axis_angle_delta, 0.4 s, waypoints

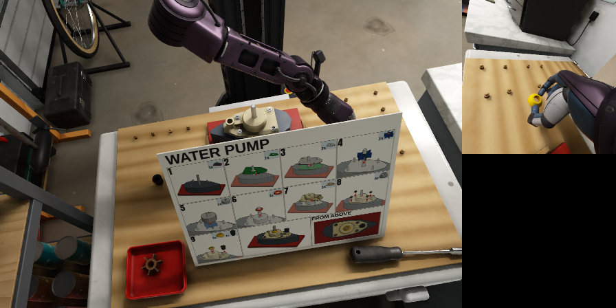R 512 -2 57, -15 25 -96, 86 51 0, 13, tips 14 21 91, 15 55 92, 6 38 53, -8 35 48, -18 35 43. Base. Camera 850 -339 737, -46 7 -88, 35 93 -11

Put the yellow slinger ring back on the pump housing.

position: -2.7 -8.5 4.8; rotation: 0.15 0.93 0.34 0.3; gripper: 0.0; thumb: 0.0 0.7 -0.4; index: 0.1 -1.0 -0.4; middle: 0.0 0.0 0.0; ring: -0.1 0.1 -0.1; little: 0.0 -0.1 0.1
base: 0.0 0.0 0.0
